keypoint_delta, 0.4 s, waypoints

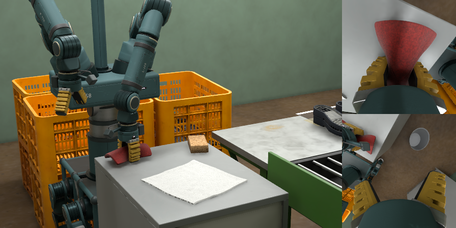R -319 500 1698, 0 100 0, -33 0 -94, 87. L -158 708 1826, 0 100 0, -59 0 81, 36. Camera 722, -1 29 96, 100 2 0

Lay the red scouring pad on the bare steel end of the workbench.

R500500499 L504486500506500493495500508
